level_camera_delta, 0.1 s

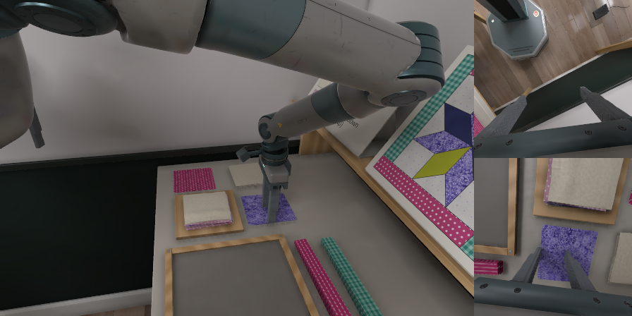R 97 578 688, -1 100 0, -15 0 99, 54. L -603 404 767, 0 100 0, -99 0 15, 128. Base. Camera 598, 1 51 86, 100 -1 0

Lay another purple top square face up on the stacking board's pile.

R499502502500499500500 L500500500500500500500 B500500500
